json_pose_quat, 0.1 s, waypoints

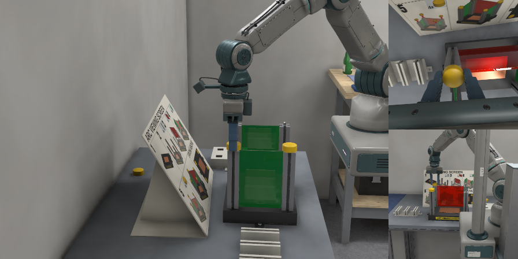R 506 390 211, 0 0 -100, -4 -100 0, 35. Base. Camera 495 1586 619, 9 -95 -30, -100 -9 -2
{"arm": {"position": [0.506, 0.390, 0.211], "rotation": [0.001, -1.000, 0.018, -0.001], "gripper": 0.035}, "base": [0.000, 0.000, 0.000]}

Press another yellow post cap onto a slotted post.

{"arm": {"position": [0.506, 0.390, 0.214], "rotation": [0.000, -1.000, 0.018, 0.001], "gripper": 0.025}, "base": [0.001, 0.000, 0.000]}
